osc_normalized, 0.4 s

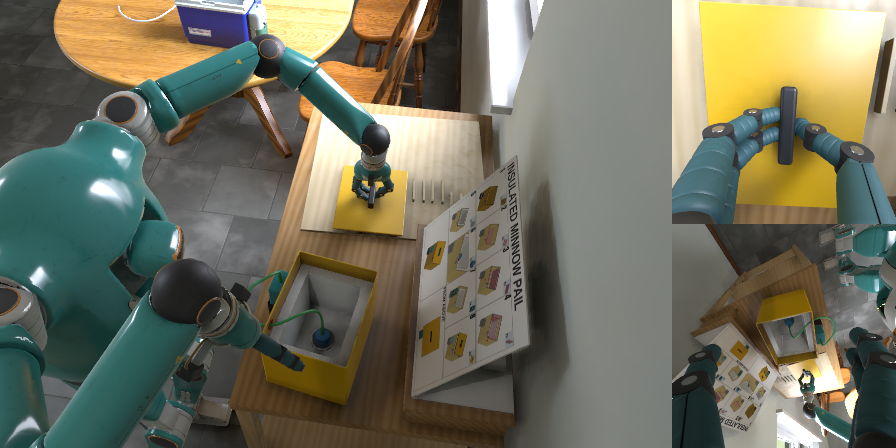R 404 -206 1223, 11 29 -95, -94 35 0, 126, tips 0 -75 146, 12 74 147, -12 74 147. L 513 439 862, -1 21 -98, 100 2 0, 10, tips 0 17 145, 12 -10 146, -12 -10 146. Base. Camera 582 -563 1942, -10 63 -77, 99 16 0

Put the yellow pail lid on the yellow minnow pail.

[0.000, 0.000, 0.000, 0.000, 0.000, 0.000, -1.00, 0.000, 0.000, 0.000, 0.000, 0.000, 0.000, 0.000, 0.000, 0.000, -0.001, -0.016, 0.425, 0.000, 0.000, 0.000, 1.00, 0.000, 0.000, -0.006, 0.000, 0.004, -0.005, 0.000, 0.004, -0.001, 0.000, 0.000, 0.000]
